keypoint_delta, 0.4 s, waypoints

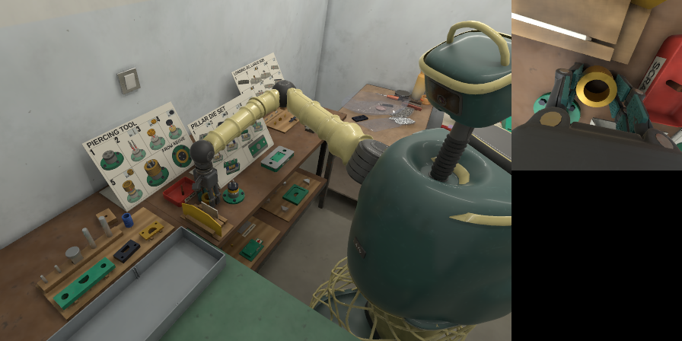R -186 844 854, 1 100 0, -80 0 60, 55. Base. Camera 866, 0 63 78, 100 0 0

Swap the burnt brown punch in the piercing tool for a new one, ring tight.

R500452500504500533497500468 B500500500
